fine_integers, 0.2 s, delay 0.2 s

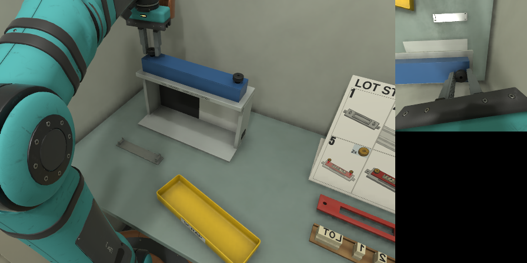R 527 107 251, 0 0 -100, -4 100 0, 27. Camera -112 -262 627, 68 24 -69, 34 -94 2
52686,10692,25115,662,-31406,66,2703

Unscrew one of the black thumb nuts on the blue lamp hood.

52692,10694,25110,6741,-30679,66,2111
